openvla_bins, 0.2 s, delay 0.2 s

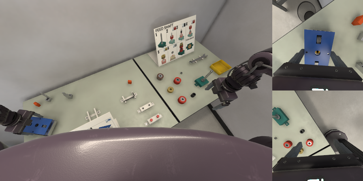R 418 42 583, 0 48 87, 1 87 -48, 110. L -606 208 633, 0 49 87, 13 -87 48, 92. Base. Camera 724, 0 -48 -88

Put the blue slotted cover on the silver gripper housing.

128 128 128 128 128 128 255 128 129 130 128 128 128 189 128 128 128
